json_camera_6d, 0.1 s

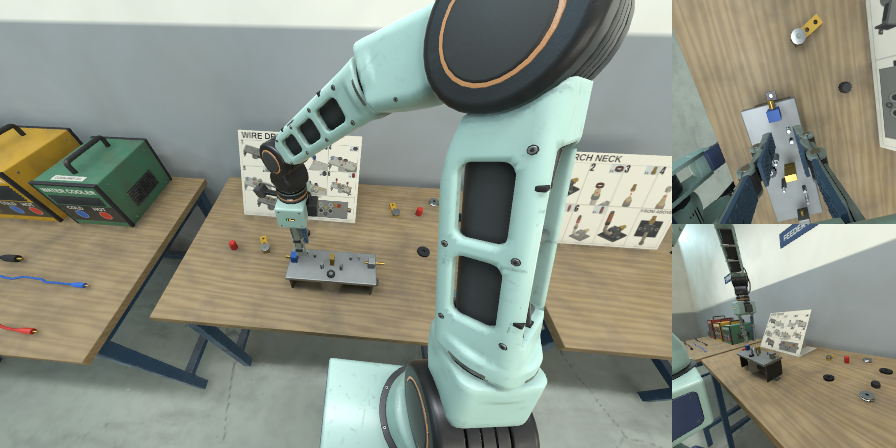R -90 52 655, 0 64 77, 8 -77 64, 30. Base. Camera 691, 0 -65 -76
{"arm": {"position": [-0.090, 0.052, 0.655], "rotation": [-0.997, -0.057, 0.054, 0.079, -0.767, 0.636], "gripper": 0.030}, "base": [0.000, 0.000, 0.000]}

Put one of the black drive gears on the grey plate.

{"arm": {"position": [-0.035, 0.037, 0.655], "rotation": [-0.997, -0.057, 0.056, 0.079, -0.764, 0.641], "gripper": 0.058}, "base": [0.000, 0.000, 0.000]}
